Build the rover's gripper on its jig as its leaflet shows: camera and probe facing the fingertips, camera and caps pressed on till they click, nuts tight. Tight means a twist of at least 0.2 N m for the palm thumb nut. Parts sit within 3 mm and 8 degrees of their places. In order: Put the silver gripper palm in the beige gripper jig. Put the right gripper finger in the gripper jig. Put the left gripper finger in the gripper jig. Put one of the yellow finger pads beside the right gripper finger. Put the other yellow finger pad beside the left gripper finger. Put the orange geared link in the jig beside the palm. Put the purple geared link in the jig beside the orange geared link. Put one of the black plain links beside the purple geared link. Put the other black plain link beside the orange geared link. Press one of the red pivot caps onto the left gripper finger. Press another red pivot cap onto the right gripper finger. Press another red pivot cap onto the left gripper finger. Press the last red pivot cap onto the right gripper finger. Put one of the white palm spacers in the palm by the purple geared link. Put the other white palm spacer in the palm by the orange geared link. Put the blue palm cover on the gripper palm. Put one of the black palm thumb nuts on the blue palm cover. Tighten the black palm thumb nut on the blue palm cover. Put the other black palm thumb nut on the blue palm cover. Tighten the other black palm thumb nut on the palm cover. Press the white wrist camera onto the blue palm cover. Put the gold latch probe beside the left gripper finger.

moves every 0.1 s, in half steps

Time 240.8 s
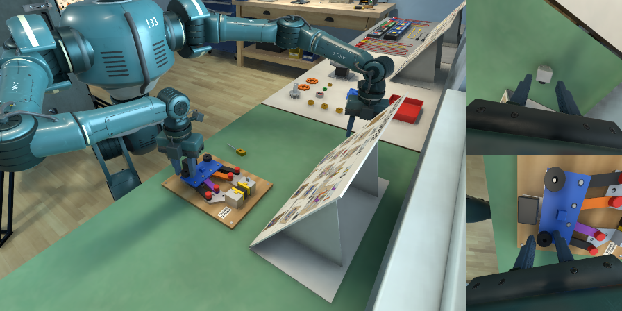C538 R463625388500600500598500482033e404563342 L596621424500600500593500464044e544553477

R500500500500388500500
R500500500500388500500
R500500500500388500500
R500500500500388500500
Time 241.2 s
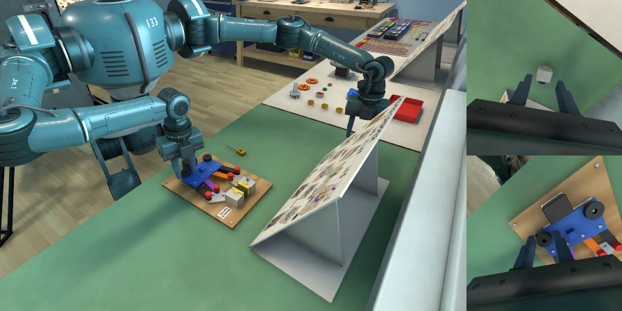C538 R463625388500600500580500560033e404560342 L596621424500600500593500464044e544553477

R500500500500386500500
R500500500500386500500
R500500500500388500500
R500500500500388500500
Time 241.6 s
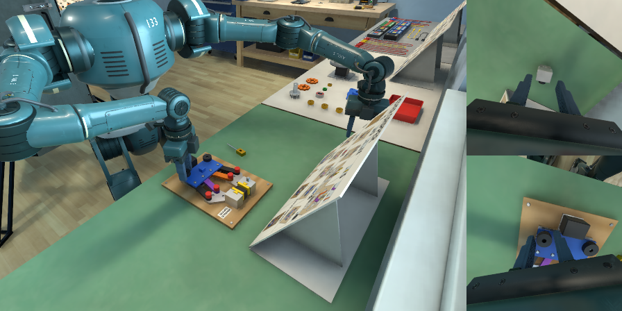C538 R463625388499600500509500600033e405557342 L596621424500600500593500464044e544553477

R500500500500388500500
R500500500500394500479
R500500500500434500500
R500500500500476500500
